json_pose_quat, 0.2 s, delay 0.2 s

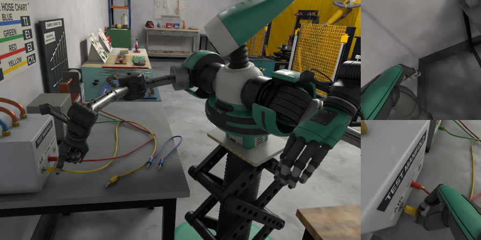R 660 -120 50, 48 11 -87, -36 -88 -31, 0, tips 14 36 125, 16 55 126, 6 44 65, -10 41 58, -21 40 52. L 261 402 232, 0 0 -100, -100 0 0, 96, tips 15 12 123, 21 -106 124, 4 -106 125, -13 -107 122, -28 -104 102. Base. Camera 733 667 520, -50 -78 -38, -85 52 5
{"right": {"position": [0.660, -0.120, 0.050], "rotation": [0.111, -0.941, 0.219, -0.231], "gripper": 0.000, "thumb": [0.014, 0.036, 0.125], "index": [0.016, 0.055, 0.126], "middle": [0.006, 0.044, 0.065], "ring": [-0.010, 0.041, 0.058], "little": [-0.021, 0.040, 0.052]}, "left": {"position": [0.261, 0.402, 0.232], "rotation": [0.000, 0.707, -0.707, 0.000], "gripper": 0.096, "thumb": [0.015, 0.012, 0.123], "index": [0.021, -0.106, 0.124], "middle": [0.004, -0.106, 0.125], "ring": [-0.013, -0.107, 0.122], "little": [-0.028, -0.104, 0.102]}, "base": [0.000, 0.000, 0.000]}

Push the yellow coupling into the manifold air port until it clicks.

{"right": {"position": [0.671, -0.125, 0.051], "rotation": [0.111, -0.941, 0.219, -0.232], "thumb": [0.017, 0.060, 0.116], "index": [0.020, 0.030, 0.116], "middle": [0.006, 0.044, 0.064], "ring": [-0.010, 0.042, 0.057], "little": [-0.021, 0.041, 0.051]}}
